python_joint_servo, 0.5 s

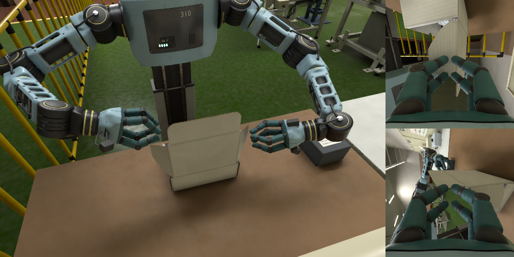R joints 51 68 -54 105 137 -60 101, 461 -139 290, 4 92 -39, 12 -39 -91, 4, tips 18 -10 131, 19 10 131, -19 10 131, -19 -10 131. L joints 57 44 -69 62 -36 91 -17, 476 158 184, -33 -90 -28, 93 -36 5, 4, tips 18 10 131, 19 -10 131, -19 -10 131, -19 10 131. Torso joints 794. Base. Camera 882 -137 696, -69 16 -70, 26 96 -3
right.servo_j([0.890, 1.184, -0.934, 1.836, 2.398, -1.041, 1.756])
right.gripper.move(0.004)
right.move_thumb(0.018, -0.010, 0.131)
right.move_index(0.019, 0.010, 0.131)
right.move_middle(-0.019, 0.010, 0.131)
right.move_ring(-0.019, -0.010, 0.131)
left.servo_j([0.999, 0.771, -1.202, 1.075, -0.629, 1.589, -0.299])
left.gripper.move(0.004)
left.move_thumb(0.018, 0.010, 0.131)
left.move_index(0.019, -0.010, 0.131)
left.move_middle(-0.019, -0.010, 0.131)
left.move_ring(-0.019, 0.010, 0.131)
torso.move(0.794)
base.move(0.000, 0.000, 0.000)

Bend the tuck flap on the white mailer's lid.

right.servo_j([0.871, 1.169, -0.932, 1.804, 2.452, -1.042, 1.786])
right.move_index(0.019, 0.011, 0.131)
right.move_ring(-0.019, -0.011, 0.131)
left.servo_j([0.999, 0.771, -1.202, 1.076, -0.630, 1.589, -0.298])
left.move_index(0.019, -0.011, 0.131)
left.move_ring(-0.019, 0.011, 0.131)
